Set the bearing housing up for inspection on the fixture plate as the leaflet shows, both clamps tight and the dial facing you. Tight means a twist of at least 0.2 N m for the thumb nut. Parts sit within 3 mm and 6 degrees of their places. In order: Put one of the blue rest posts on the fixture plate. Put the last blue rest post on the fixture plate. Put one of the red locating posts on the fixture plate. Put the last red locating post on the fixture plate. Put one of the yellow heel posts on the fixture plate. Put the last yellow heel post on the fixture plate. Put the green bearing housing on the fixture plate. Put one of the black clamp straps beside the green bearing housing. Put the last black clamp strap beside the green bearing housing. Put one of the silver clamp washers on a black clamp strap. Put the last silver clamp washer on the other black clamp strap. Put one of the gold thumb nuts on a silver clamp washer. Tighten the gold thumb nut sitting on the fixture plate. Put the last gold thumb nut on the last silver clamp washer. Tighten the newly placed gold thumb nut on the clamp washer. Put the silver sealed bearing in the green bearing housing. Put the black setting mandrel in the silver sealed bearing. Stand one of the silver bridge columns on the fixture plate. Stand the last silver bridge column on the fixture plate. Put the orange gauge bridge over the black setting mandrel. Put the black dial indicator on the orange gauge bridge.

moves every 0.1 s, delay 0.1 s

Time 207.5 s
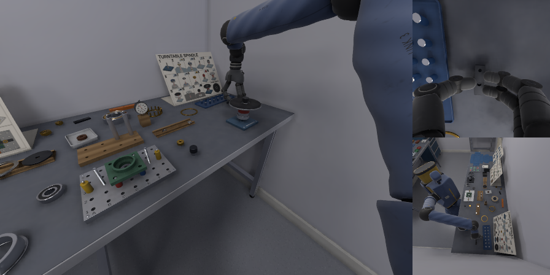C534 R540571450500600500566500425012t500478659i515513661m485513660e579473344 E497534

R497478498
R495474495
R488476490
R482482484
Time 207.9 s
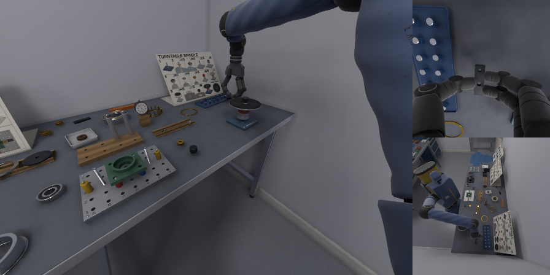C534 R539564449500600500566500425012t500478659i515513661m485513660e577470342 E497534

R477488481
R476490479500501500500t500505497m500497499
R475493479
R475495479
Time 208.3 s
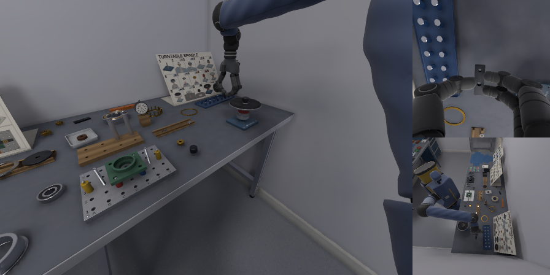C534 R529558441500600500566500425012t500478659i515513661m485513660e576466339 E497534

R474496479500500500500
R474497478
R474496478
R474496478
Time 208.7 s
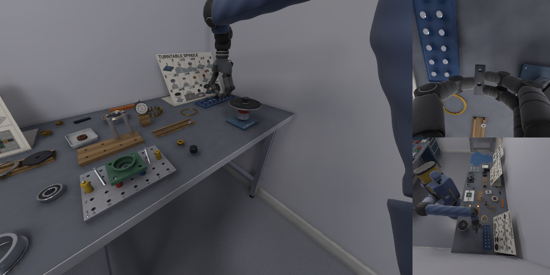C534 R518557433501600501566500425012t500479659i515513661m485513661e576463336 E497534

R475496478
R476496478500500500500
R476495479e496496497
R476496479
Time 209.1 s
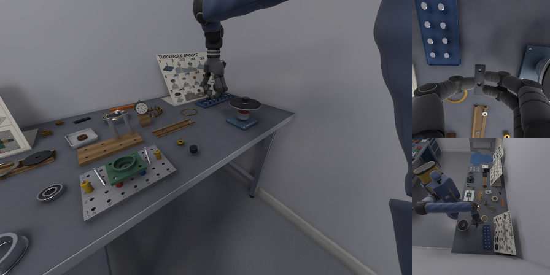C534 R508556424501600501566500425012t500479659i515513661m485513661e576461335 E497534

R476497477500501500500
R477497476
R478497474e496490490
R480497473e496486487
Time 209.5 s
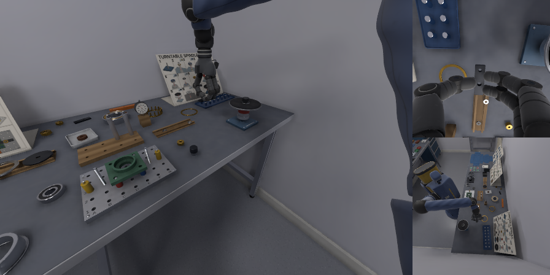C534 R498555415501600501565500424012t500479659i515513661m485513661e575459333 E497534

R482496471
R484496471500500501500
R485498471
R486498470
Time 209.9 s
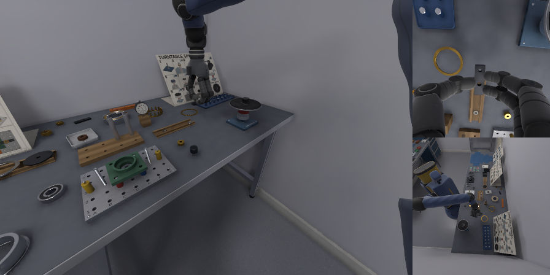C534 R491555403501600502565501424012t500479659i515513661m485513661e574455329 E497534

R486498469500500500500e503497495
R486497469
R487497469500501500500
R488498469
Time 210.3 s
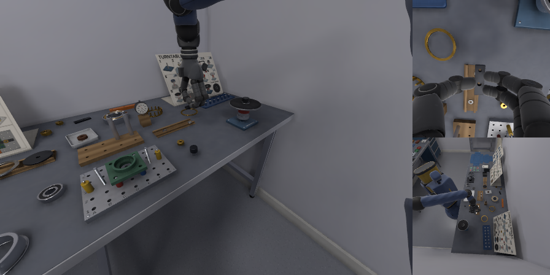C534 R485554391501600503565502424012t500479659i515513661m485513661e576453326 E497534

R488498469
R488497469
R488497469
R488497469e500496496
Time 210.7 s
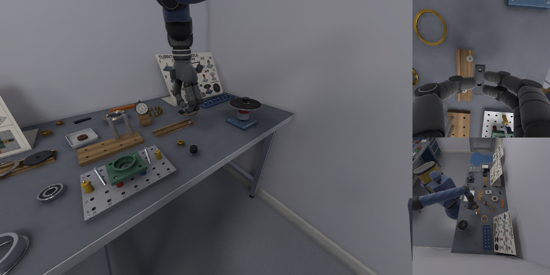C534 R480554378501600503564502423012t500479659i515513661m485513661e578452324 E497534

R487498469
R488498469
R488498470500501500500
R487498470
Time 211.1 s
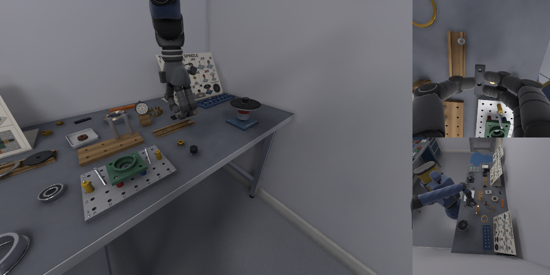C534 R475554366501600503564502423012t500479659i515513661m485513661e578450323 E497534

R487498470
R488498471e496497497
R488498470
R487497469
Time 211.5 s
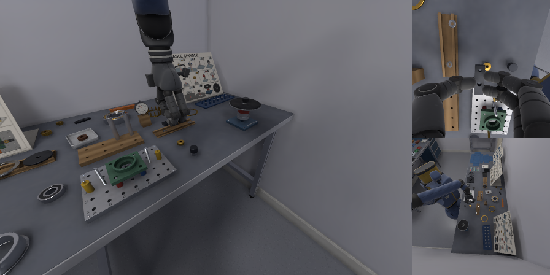C534 R470553354501600503563502423012t500479659i515513661m485513661e576449321 E497534

R487498469500500500500
R487498469
R487498469
R488499470e492498498
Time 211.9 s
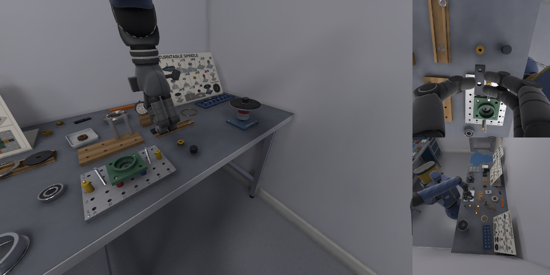C534 R465553341501600504564502423012t500479659i515513661m485513661e574447320 E497534

R488500472
R489502476
R490505481
R492507487
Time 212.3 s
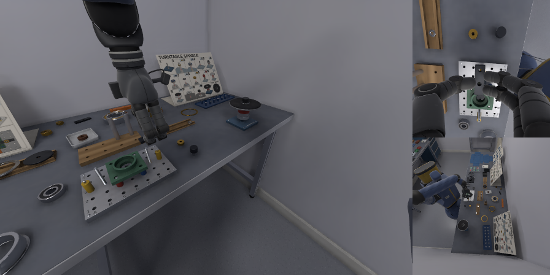C534 R460554330501600504563502423012t500479659i515513661m485513661e570446320 E497534

R494506492
R497505496
R498503498
hold
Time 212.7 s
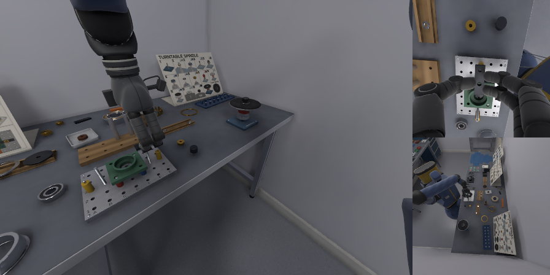C534 R458556327501600503564502423012t500479659i515513661m485513661e567447321 E497534

hold
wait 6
R499501499499501498500
R499502498
R499502498499501498500
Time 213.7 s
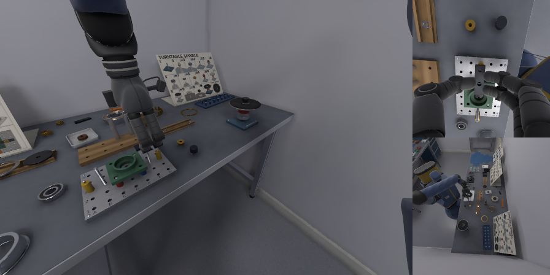C534 R458557327502600503563501422012t500479659i515513661m485513661e566447322 E497534

hold
hold
hold
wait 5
R499499499500499500500
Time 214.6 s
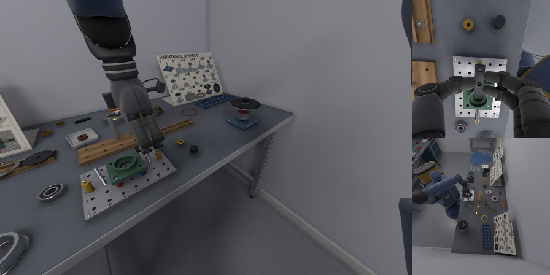C534 R458558327503600502562499422012t500479659i515513661m485513661e565448322 E497534

hold
hold
R499500499
hold
R499501499
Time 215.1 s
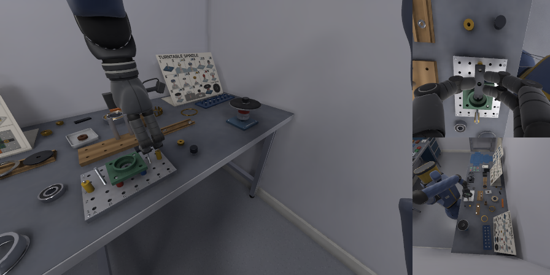C534 R458558327503600502563499422012t500479659i515513661m485513661e565448322 E497534

R499501499
R499501499
R500501499
R500502499
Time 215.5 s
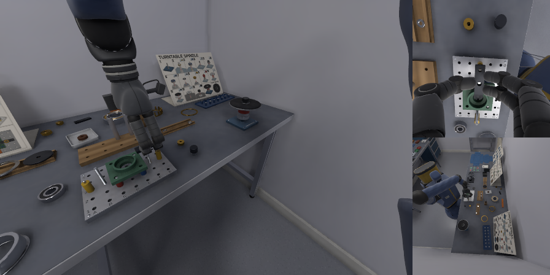C534 R458558327503600502563499422012t500479659i515513661m485513661e565448323 E497534

R499503499
R499504499
R499504499e500501501
R499504499
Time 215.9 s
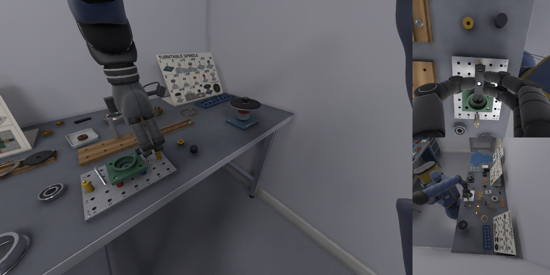C534 R458560327503600502563499422012t500479659i515513661m485513661e565449323 E497534

R499503499
R499503499
R499503499
R499502499
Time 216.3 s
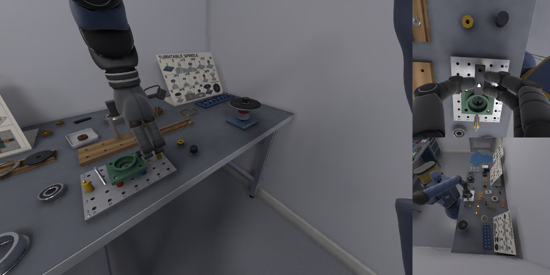C534 R458562327503600502563499422012t500479659i515513661m485513661e564449324 E497534

R499501499
R499501499
R499501499
R499501499
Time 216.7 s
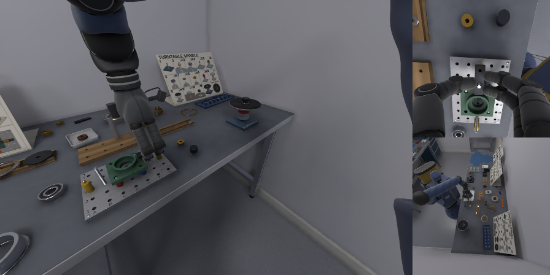C534 R458563327503600502563499422012t500479659i515513661m485513661e564450324 E497534

R500501499
R500501499
R499501499
R499501499
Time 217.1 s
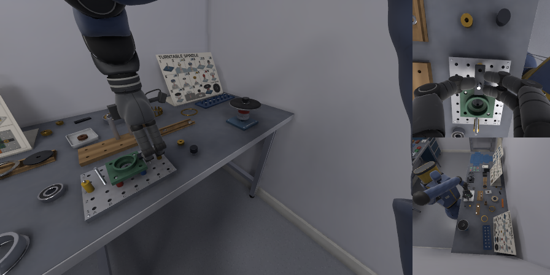C534 R458564327503600502563499422012t500479659i515513661m485513661e564450325 E497534

hold
R500500499
R500501499
hold
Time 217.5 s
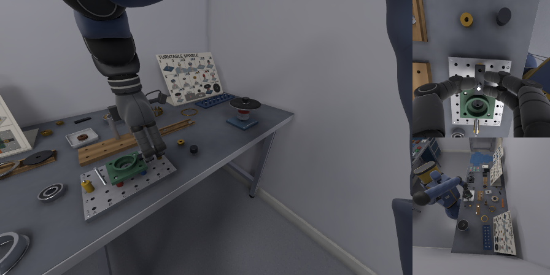C534 R458565327503600502563499422012t500479659i515513661m485513661e564450325 E497534

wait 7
Rt500503498i500497498m500499500
Rt500501500i500499500
Rt500499500i500501500m500501500
Rt500497500i500503500m500503500
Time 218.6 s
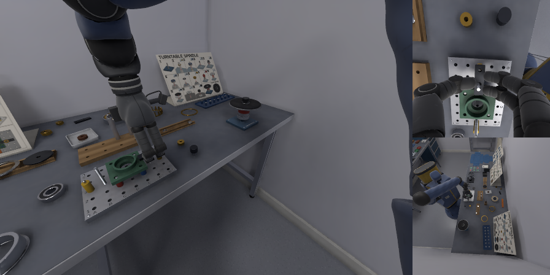C534 R458565327503600502563499422012t500478659i515513661m485513661e564451326 E497534

Rt500496500i500505500m500505500
Rt500493500i500511500m500511500
Ri500511500m500510500
Rt500498499
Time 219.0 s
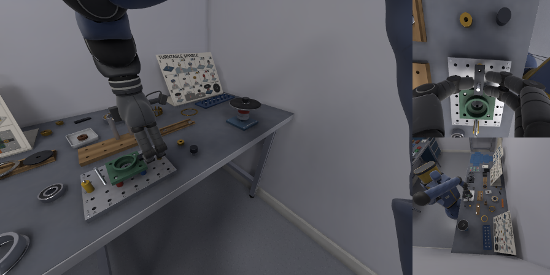C534 R459565327503600502563499422022t500474659i515518661m485518661e564451326 E497534

Ri500503499
Rt500501500
Rt500501500m500501499
hold
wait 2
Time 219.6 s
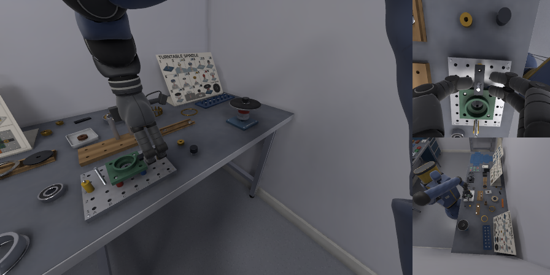C534 R459565327503600502563499422031t500473658i515525660m485526660e564451326 E497534

R499494499
R499488499
R500481499
R500477499
R499472500e505489486
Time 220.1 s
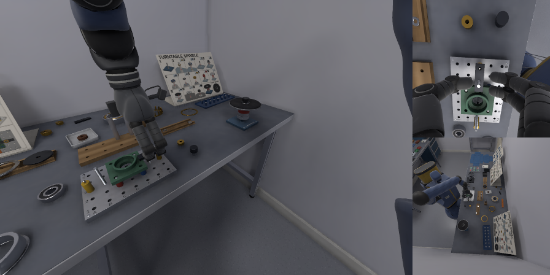C534 R459561327503600502563499422031t500473658i515525660m485526660e565449323 E497534

R497469500500500500500
R495468502499500501500
R494471504499500501500
R494474505499500501500e501491488
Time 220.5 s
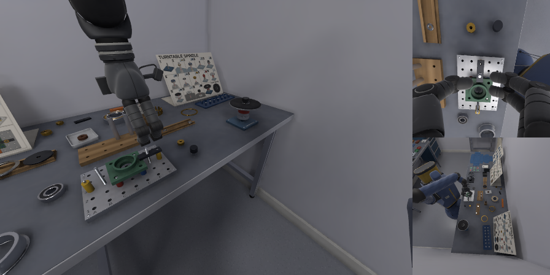C534 R458549328502600501563500423031t500473658i515525660m485526660e567444318 E497534

R494478505500500501500
R495482504
R496486503
R497492501500500500500
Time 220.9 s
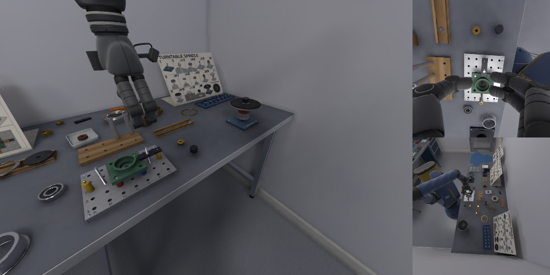C534 R456539330501600501563500423031t500473658i515525660m485526660e567441313 E497534

hold
hold
hold
hold
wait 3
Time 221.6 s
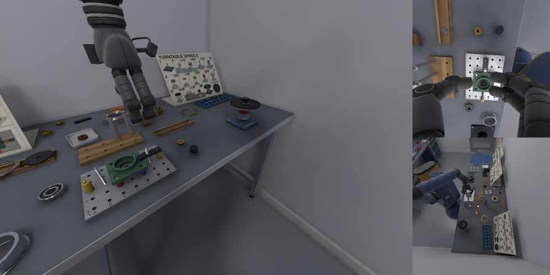C534 R455537331501600500563500423031t500473658i515525660m485526660e566440312 E497534

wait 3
B500503507
B499508520
B499514535
B498520549
